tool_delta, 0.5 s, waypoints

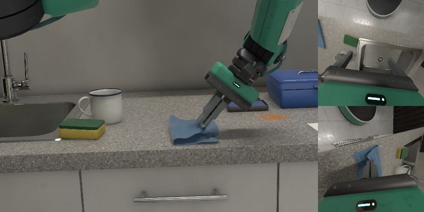R 87 268 984, -64 77 1, -77 -64 -2, 2. L -332 40 1020, 0 100 0, -100 0 1, 110. Camera 1221, -1 23 97, 100 4 0

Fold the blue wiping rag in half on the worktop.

R502494485507502501499 L500500500
